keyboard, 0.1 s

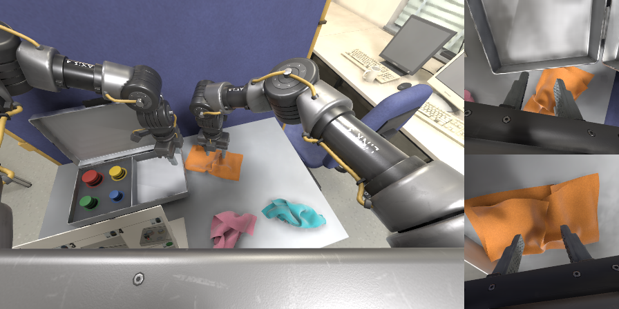R -67 603 407, 0 100 -1, 98 -1 -19, 57. L -206 538 352, -1 100 0, 5 0 100, 40. Base. Head 0 56. Camera 670, 0 83 56, 100 0 0

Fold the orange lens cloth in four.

R> d2 r1 w12
